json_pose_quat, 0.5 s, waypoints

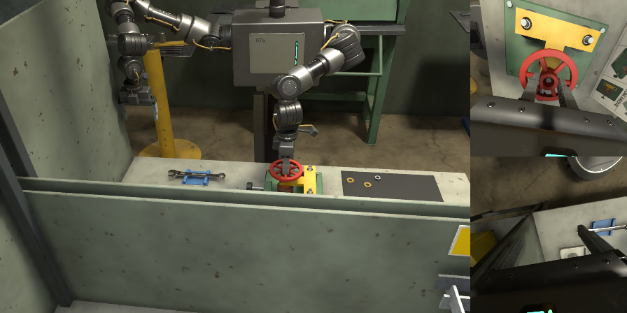R 363 -519 204, 0 0 -100, 0 100 0, 110. L 594 32 152, 0 0 -100, 100 -7 0, 36. Camera 1691 -22 1019, -80 -8 -60, -7 100 -4
{"right": {"position": [0.363, -0.519, 0.204], "rotation": [0.001, 0.000, -1.000, 0.000], "gripper": 0.110}, "left": {"position": [0.594, 0.032, 0.152], "rotation": [0.001, -0.731, -0.682, 0.000], "gripper": 0.036}}

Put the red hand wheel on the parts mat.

{"right": {"position": [0.362, -0.520, 0.204], "rotation": [0.000, 0.000, -1.000, 0.000]}, "left": {"position": [0.601, 0.073, 0.212], "rotation": [0.001, -0.729, -0.685, -0.002], "gripper": 0.000}}
